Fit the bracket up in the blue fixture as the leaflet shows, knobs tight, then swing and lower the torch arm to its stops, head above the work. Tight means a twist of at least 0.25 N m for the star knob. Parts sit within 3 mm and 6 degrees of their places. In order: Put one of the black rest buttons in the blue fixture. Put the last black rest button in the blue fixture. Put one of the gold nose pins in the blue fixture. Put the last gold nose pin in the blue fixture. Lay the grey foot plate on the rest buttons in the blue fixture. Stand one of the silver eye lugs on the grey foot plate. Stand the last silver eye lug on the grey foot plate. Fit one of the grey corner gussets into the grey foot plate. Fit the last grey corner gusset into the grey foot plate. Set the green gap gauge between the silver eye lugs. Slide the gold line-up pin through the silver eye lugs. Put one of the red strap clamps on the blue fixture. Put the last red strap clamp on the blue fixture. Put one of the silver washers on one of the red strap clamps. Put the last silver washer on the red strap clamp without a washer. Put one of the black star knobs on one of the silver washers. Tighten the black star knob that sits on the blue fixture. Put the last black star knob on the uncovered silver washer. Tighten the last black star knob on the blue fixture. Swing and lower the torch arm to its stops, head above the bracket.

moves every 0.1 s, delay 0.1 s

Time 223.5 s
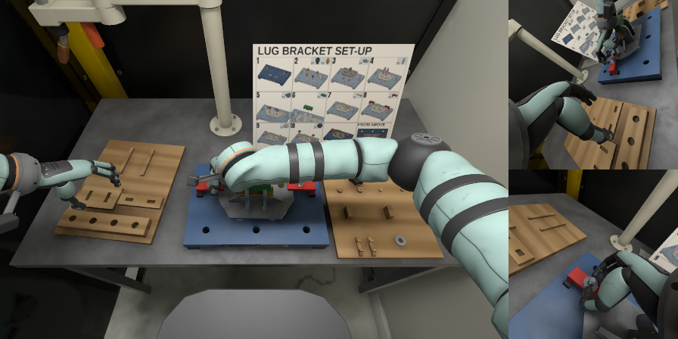C556 R474629324466592483485512598012t514521591i515554591m505537557e567577304 L422606305501600499436500423059t513497604i520425605m505424605e371525236 E500550

R501498499t500497500i500504500
Rt499496500i499507500m500500503
Rt499498500m500500504
Rm500500504
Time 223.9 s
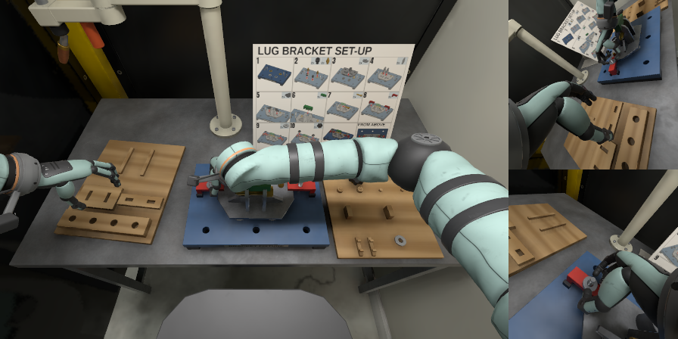C556 R474629324466592483485512598019t514517591i514560591m505537558e567577304 L422606305501600499436500423059t513497604i520425605m505424605e371525236 E500550

Rm500500503
R501497499m500500502
R501492499
R501486499
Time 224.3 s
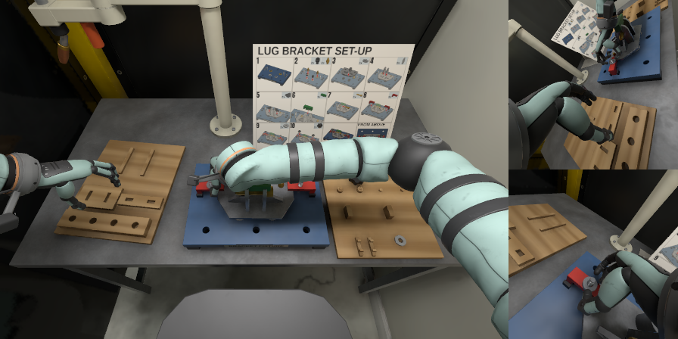C556 R474628324466592483485512598020t513517591i514562591m505536562e567577304 L422606305501600499436500423059t513497604i520425605m505424605e371525236 E500550

R501484499
R501486499
R500491499
hold
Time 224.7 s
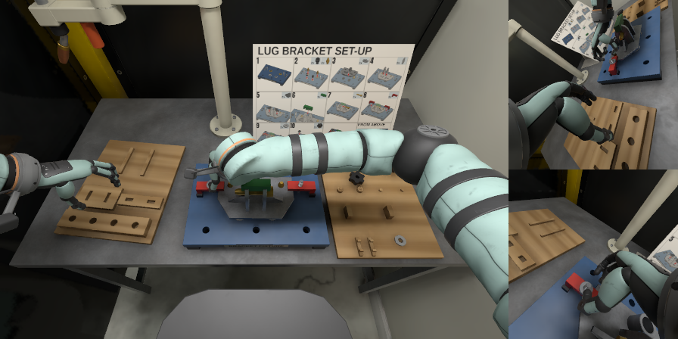C556 R474622324466592483485512598020t513517591i514562591m505537562e568574305 L422606305501600499436500423059t513497604i520425605m505424605e371525236 E500550

hold
R501498499
L501498499
R501493499e500500497 L501493498e500496500
R501485499e500499492 L501485498e500490499
R501478498e499495489 L501478498501500500500e499485498
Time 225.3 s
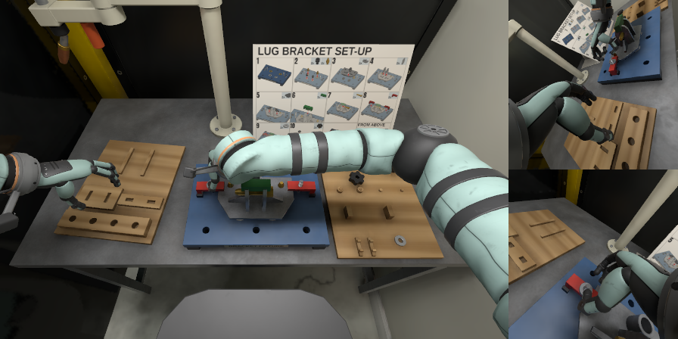C556 R474622325466592483485512598020t513517591i514562591m505537562e568574305 L422605306501600499436500423059t513497604i520425605m505424605e371525236 E500550

R501474498e499491489 L501474498e499483498
R501474499e499489490 L501473499e499483498
R501478499e498489490 L501478499e498486500
R501479499e498489490 L501479500e498486500
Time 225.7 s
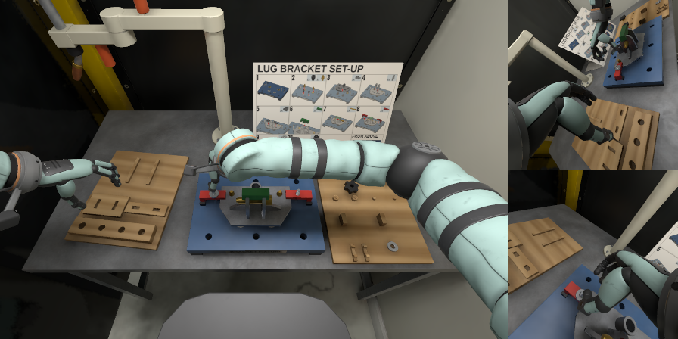C554 R474620329466592483485512598020t513517591i514562591m505537562e567579305 L422604309501600500436501423059t513497604i520425605m505424605e370526238 E500550

R501479500e498488491 L501479500e498486500
R501481499e498489491 L501480499e498487500
R501481499e497491490 L501480499e498488500
R501484499e497493488 L501484499e497490501
